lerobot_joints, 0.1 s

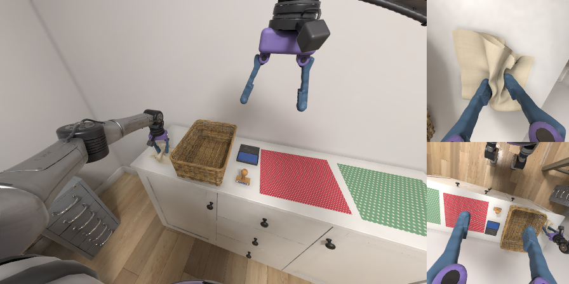R joints 115 7 -80 76 -68 108 -106, 445 3 1235, 0 0 -100, 0 100 0, 100. L joints 73 39 -88 36 -91 74 -158, 614 487 817, 1 0 -100, -42 91 0, 24. Torso joints 256. Camera 121 27 1358, 75 25 -62, 31 -95 0
{"right_j1.pos": 115.5, "right_j2.pos": 7.4, "right_j3.pos": -80.0, "right_j4.pos": 76.0, "right_j5.pos": -67.6, "right_j6.pos": 108.0, "right_j7.pos": -105.6, "right_grip.pos": 100, "left_j1.pos": 72.7, "left_j2.pos": 38.9, "left_j3.pos": -87.8, "left_j4.pos": 36.2, "left_j5.pos": -90.9, "left_j6.pos": 73.8, "left_j7.pos": -157.9, "left_grip.pos": 24, "t1.pos": 255.7}

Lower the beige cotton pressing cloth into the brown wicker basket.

{"right_j1.pos": 115.5, "right_j2.pos": 7.3, "right_j3.pos": -80.0, "right_j4.pos": 75.8, "right_j5.pos": -67.6, "right_j6.pos": 108.0, "right_j7.pos": -105.7, "right_grip.pos": 100, "left_j1.pos": 72.6, "left_j2.pos": 38.0, "left_j3.pos": -87.7, "left_j4.pos": 34.4, "left_j5.pos": -90.6, "left_j6.pos": 74.1, "left_j7.pos": -158.9, "left_grip.pos": 16, "t1.pos": 255.5}
